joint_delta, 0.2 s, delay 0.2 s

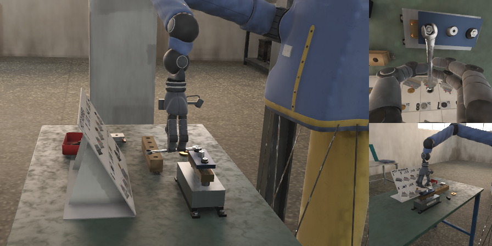R joints 107 6 -110 100 -63 12 106, 693 181 139, 2 10 -99, 19 98 10, 5, tips 0 -15 159, 15 13 161, -15 14 162. Torso joints 725. Base. Camera 1184 1355 604, -39 -88 -29, -92 39 5

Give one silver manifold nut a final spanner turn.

R499502503504491493535495t500512492i500489493m500491495
